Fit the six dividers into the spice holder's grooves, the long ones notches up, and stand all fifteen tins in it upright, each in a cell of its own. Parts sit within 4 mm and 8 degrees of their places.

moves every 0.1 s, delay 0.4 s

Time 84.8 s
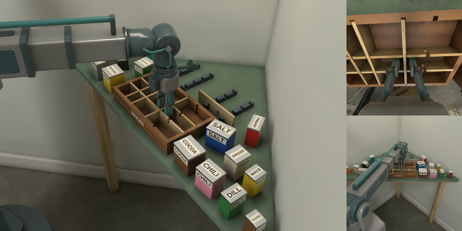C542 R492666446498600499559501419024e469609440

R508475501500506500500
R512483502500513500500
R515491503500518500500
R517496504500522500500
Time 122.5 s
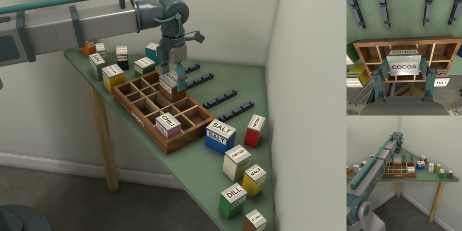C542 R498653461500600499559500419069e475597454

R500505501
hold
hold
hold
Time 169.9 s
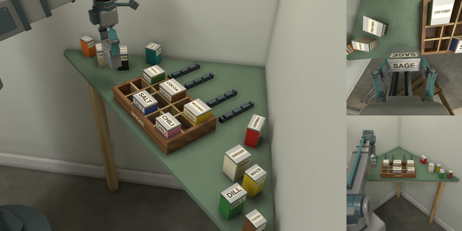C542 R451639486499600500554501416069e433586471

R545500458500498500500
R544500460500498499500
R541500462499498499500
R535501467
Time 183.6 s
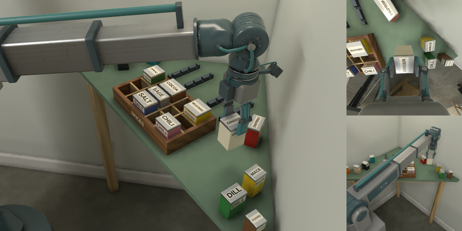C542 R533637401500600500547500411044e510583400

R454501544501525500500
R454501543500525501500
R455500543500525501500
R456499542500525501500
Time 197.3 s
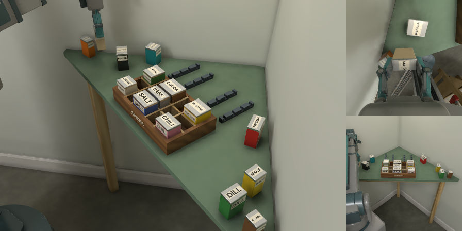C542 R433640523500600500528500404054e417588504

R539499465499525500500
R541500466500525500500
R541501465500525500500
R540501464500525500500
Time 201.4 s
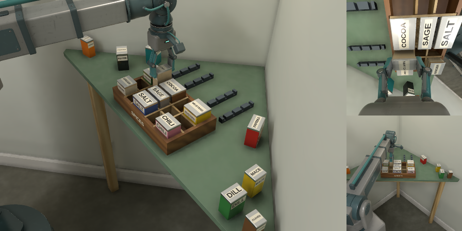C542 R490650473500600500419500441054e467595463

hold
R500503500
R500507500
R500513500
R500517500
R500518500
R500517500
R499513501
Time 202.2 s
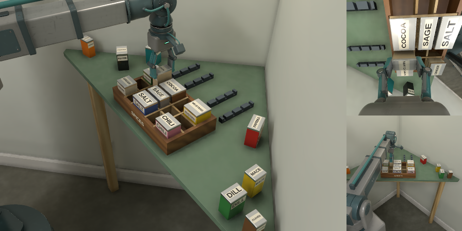C542 R490651473500600500419500441054e467595463

R499509501
R499505501
hold
hold
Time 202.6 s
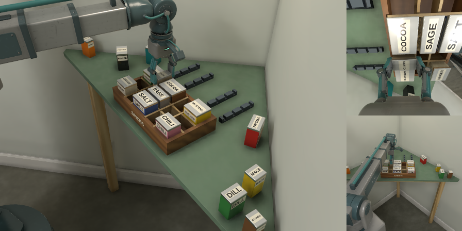C542 R490656473500600500419500441054e467600463

hold
hold
hold
hold
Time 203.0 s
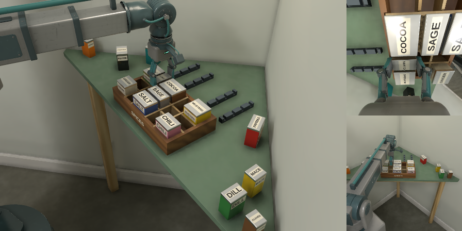C542 R490659473500600500419500441054e467602464

R500501500500500500515
R500501500500500500513
hold
hold
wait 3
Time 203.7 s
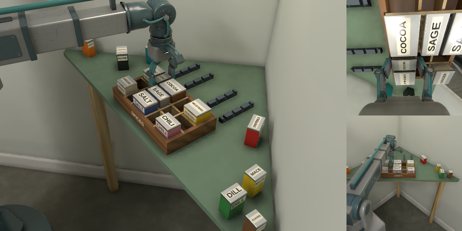C542 R490659473500600500419500441066e467602464

hold
R500497500
R500492500
R500484501
R499477502
R494475509500497500500
R486477516500493500500
R478484526500487500500
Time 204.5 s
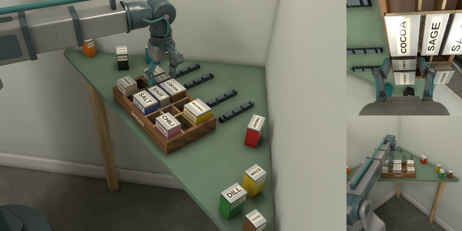C542 R490658473500600500419500441067e467602464

R473491532500482500500
R471497535500478500500
R471499534500477500500
R473500532500477500500
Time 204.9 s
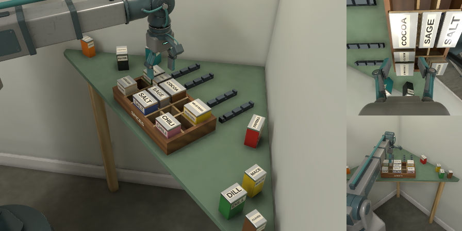C542 R488651475500600500421500439067e465595465

R474500530500477501500
R476499529501477501500
R477498529501476501500
R477498529501476500500
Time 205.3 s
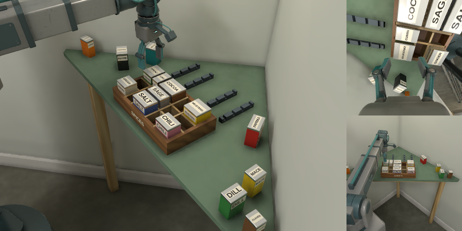C542 R479649486500600500436500423067e457594474

R477499528500476500500
R476500528500477500500
R475500528500477500500
R473500531500477500500
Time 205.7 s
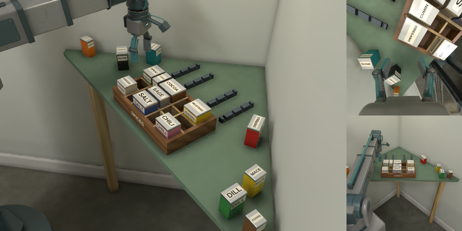C542 R471648495500600500458500409067e450593482

R472500533500477500500
R473501533500480500500
R475503531500483501500
R481509524500488501500
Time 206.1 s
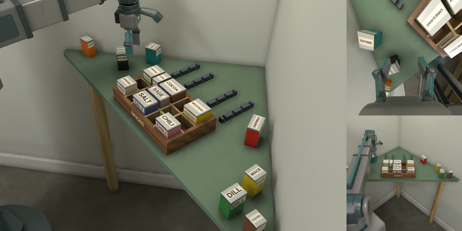C542 R463648504500600500483500401067e443593490

R487514515
R493516507501497500500
R496514502
R498508501
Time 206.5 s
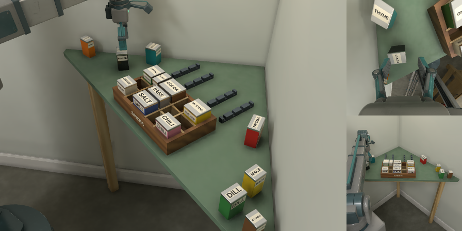C542 R454648515500600499507499400067e436593498

hold
hold
hold
hold
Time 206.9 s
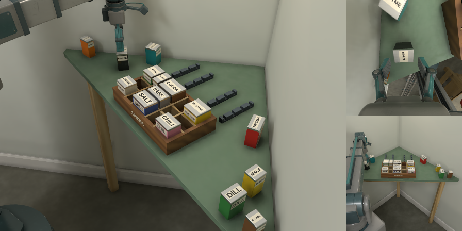C542 R451653519500600500513500401067e433597501

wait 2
R502503501
R504507501499499500500
R505513502
R504518501
R502518500
R501515500
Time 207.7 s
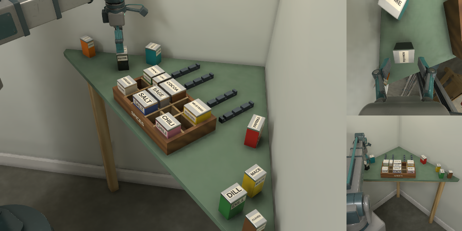C542 R451654519500600500513500401067e433598501

hold
R500505500
hold
hold
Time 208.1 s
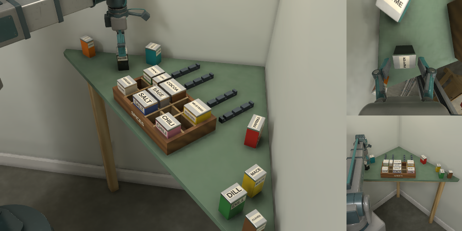C542 R452659519500600499514499401067e434602502

hold
R500500500500500500460
R500500500500500500460
R500500500500500500460
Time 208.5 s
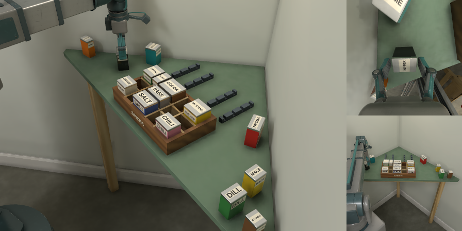C542 R452661519500600499514499401067e434604502

R500500500500500500460
R500500500500500500490
R500500500500500500490
R500500500500500500490
hold
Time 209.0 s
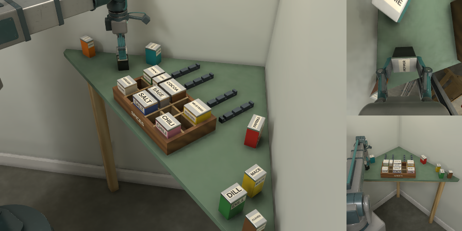C542 R452661519500600499514499401055e434604502

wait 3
R500495500
R500490500
R500480501
R500472502
R500463502
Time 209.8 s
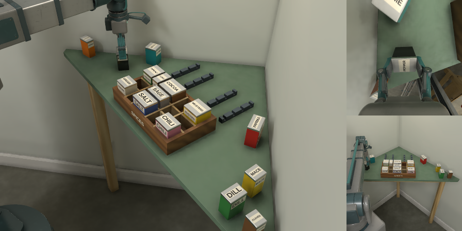C542 R452661519500600499514499401054e434604502

R500456500
R502453495500501500500
R507455489500503500500
R517469477500507500500
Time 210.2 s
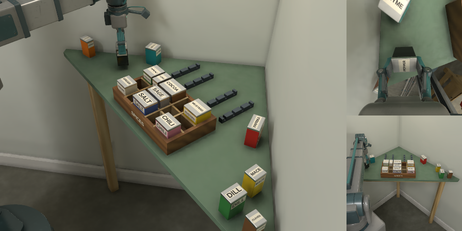C542 R452653520500600499514499401054e434597503

R528484466500511500500
R536495456500516500500
R539497451500519500500
R539498449500522500500
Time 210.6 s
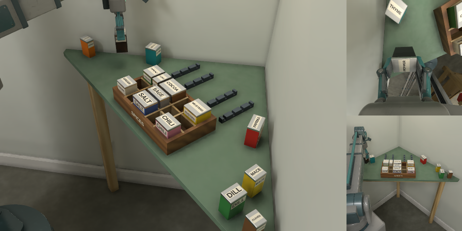C542 R453640518500600500513500401054e435588502

R538500449500523500500
R538501450500524500500
R538502451500525500500
R536500452499525500500
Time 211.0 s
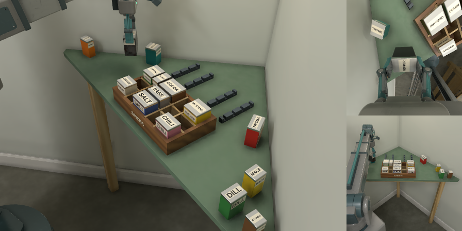C542 R465637504499600500495500400054e443584491

R534498453499525499500
R534498453499525499500
R535498452500525499500
R537499450500525500500
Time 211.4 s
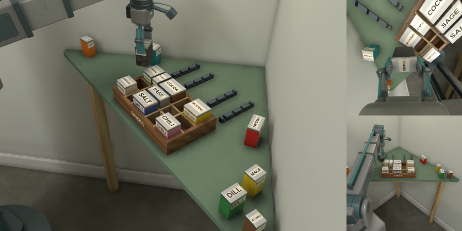C542 R477638488499600501468500405054e454584477

R539499449500524500500
R540500450500522500500
R539501452500519500500
R535502457500516500500
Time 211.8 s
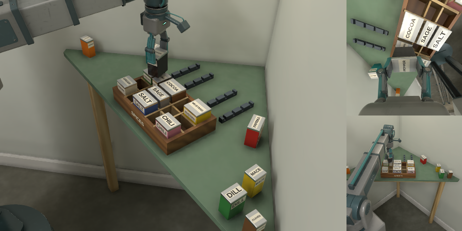C542 R488637473500600500443500418054e464584465

R528503463499512500500
R518507475499508499500
R510513486
R504519495
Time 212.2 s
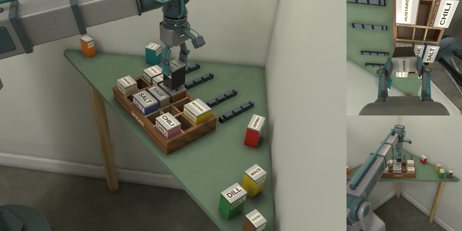C542 R503637455499600501423500436054e479584448

R501522499500500500500
R500521500
R500517501
R500510501
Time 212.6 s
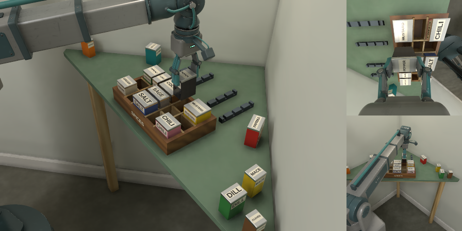C542 R507640449500600500419500441054e483586443

hold
R500501501
hold
hold
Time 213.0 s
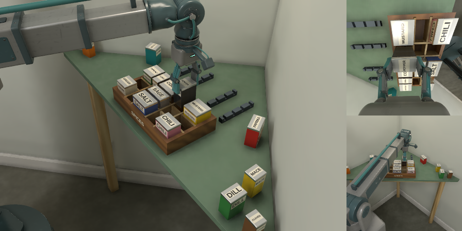C542 R507647449500600500419500441054e483591443

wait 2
R500501499
R500502499
R501503498
R501503498
R500504498
R500504498
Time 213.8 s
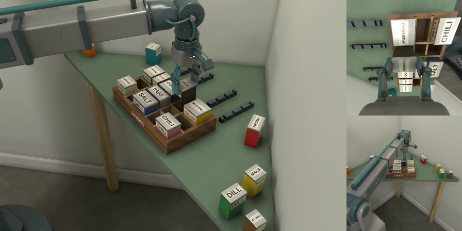C542 R507647449500600500419500441054e483592443

R499504499
R500504500
hold
hold
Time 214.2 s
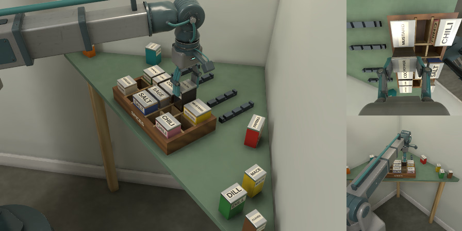C542 R508649448500600501419500441054e483593443

hold
hold
hold
hold
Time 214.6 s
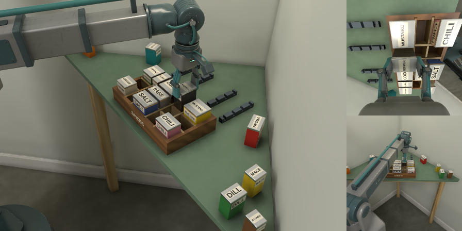C542 R508650448500600501419500441054e483595443

hold
R499503500
R499507500
R500512499
R501515499
R501517499
R500517499
R499514500
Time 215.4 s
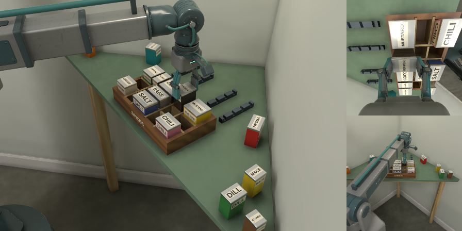C542 R507651448500600500419500441054e483595443

R499510500
R500505500
hold
hold
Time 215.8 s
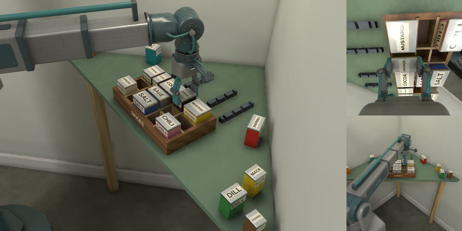C542 R508657448500600500419500441054e483600442

hold
hold
hold
hold
R500500500500500500515
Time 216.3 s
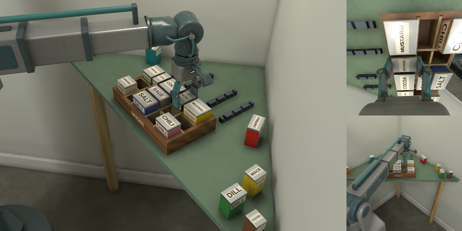C542 R508659448500600500419500441054e483602442

R500500500500500500512
hold
hold
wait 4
R500497500
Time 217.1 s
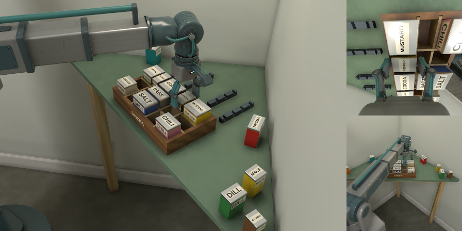C542 R508659448500600500419500441066e483602442

R500493500
R499486500
R498481500
R499482500
R499486500
R500492500
hold
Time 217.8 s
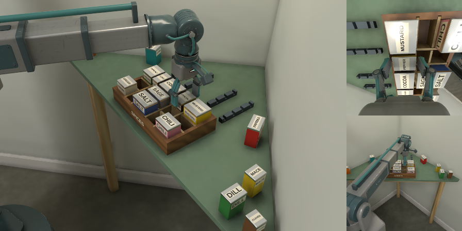C542 R508657448500600500419500441066e483601442

hold
hold
hold
R500497500500500500489
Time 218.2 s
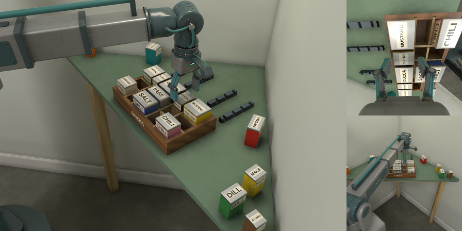C542 R507652448500600500419500441066e483596442

R499493502
R494490505500497499500
R487490511500493499500
R477494518500488498500
R469497525500483497500
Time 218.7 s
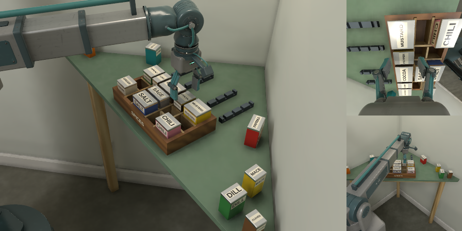C542 R507651448500600500419500441066e483596442

R462499531500480496500
R458500535500478496500
R456500536500477495500
R455500536499476495500
